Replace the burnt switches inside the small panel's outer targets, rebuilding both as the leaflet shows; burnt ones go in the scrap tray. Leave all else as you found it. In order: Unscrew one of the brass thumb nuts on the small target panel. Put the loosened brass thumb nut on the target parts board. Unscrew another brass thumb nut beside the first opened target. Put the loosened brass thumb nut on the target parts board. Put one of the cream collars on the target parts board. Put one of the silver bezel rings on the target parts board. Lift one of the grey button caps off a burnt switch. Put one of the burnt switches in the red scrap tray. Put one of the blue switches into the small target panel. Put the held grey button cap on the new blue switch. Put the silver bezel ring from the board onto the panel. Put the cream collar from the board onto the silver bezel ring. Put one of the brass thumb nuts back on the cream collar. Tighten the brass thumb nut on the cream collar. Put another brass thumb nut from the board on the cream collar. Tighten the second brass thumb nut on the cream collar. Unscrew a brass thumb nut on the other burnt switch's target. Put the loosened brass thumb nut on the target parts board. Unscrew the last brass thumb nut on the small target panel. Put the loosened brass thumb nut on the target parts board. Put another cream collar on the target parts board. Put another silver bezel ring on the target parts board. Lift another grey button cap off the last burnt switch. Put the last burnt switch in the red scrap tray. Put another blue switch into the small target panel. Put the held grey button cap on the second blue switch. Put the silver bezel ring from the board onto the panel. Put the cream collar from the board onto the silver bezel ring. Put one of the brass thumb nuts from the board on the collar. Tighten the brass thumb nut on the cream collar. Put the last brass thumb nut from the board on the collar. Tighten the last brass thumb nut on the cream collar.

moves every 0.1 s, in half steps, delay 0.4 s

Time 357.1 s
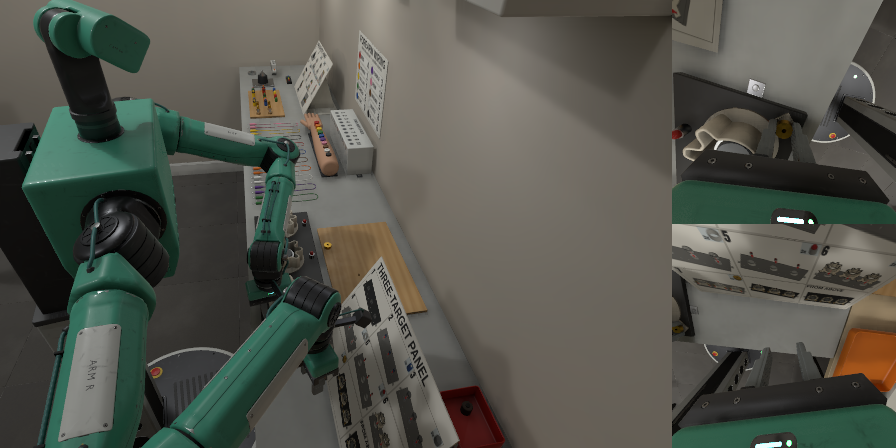C539 R496679355500600500549500413036e447621276 L465723427500600500414500448022e461655519

L496496500500394500500
L496496500500396500500e473546496
L496498500500396500500e470546495
L496498500500394500500e467548492
L496498500500394500500e465550489
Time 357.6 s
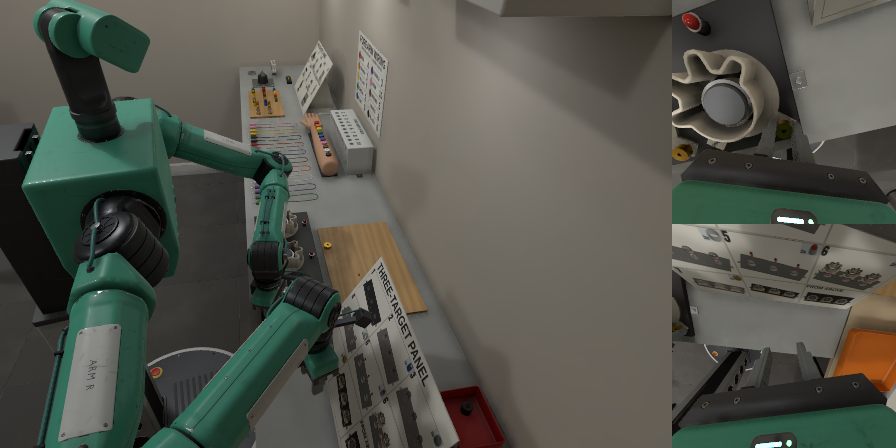C539 R497679355500600500549500413036e447621276 L465723427500600500486500401022e456665519

L496498500500394500500e463552485
L496498500500402500500e463550485
L496498500500440500500
L494498501500478500500
hold
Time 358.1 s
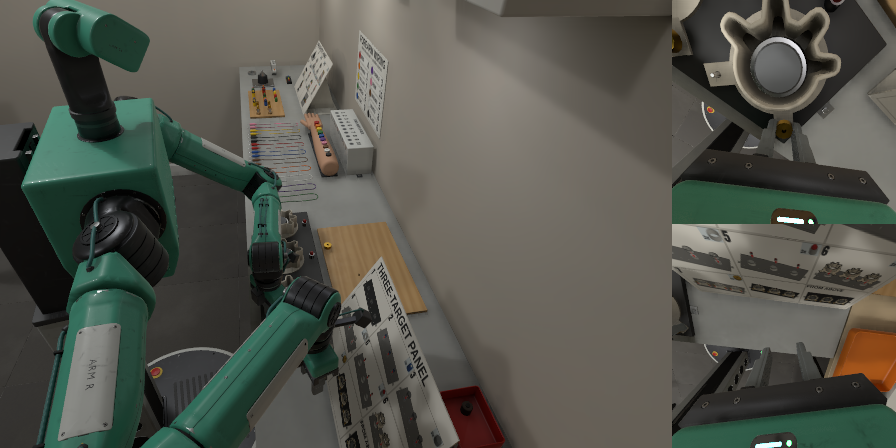C539 R496679355500600500549500413036e447621276 L465723427500600500575500433022e448677517

hold
L494498501500502500515
L494498501500502500510
hold
hold
